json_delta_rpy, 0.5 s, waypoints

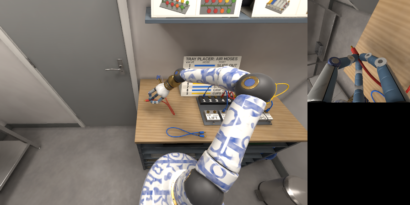R 545 164 138, 4 61 -79, -5 -79 -61, 5, tips 0 -10 146, 9 5 147, -10 6 148. Base. Head 0 50. Camera 18 151 736, 64 0 -77, 0 -100 0

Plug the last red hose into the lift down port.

{"arm": {"position": {"x": -34.7, "y": -44.1, "z": 67.1}, "rotation": {"roll": -5.4, "pitch": -0.5, "yaw": 22.6}, "grip": 0.00, "thumb": {"thumb_x": 0.0, "thumb_y": 2.7, "thumb_z": 0.8}, "index": {"index_x": -2.3, "index_y": -1.7, "index_z": -0.8}, "middle": {"middle_x": 3.2, "middle_y": -2.3, "middle_z": -1.7}}, "base": {"forward": -0.1, "left": 0.6, "turn_left": 0.0}}
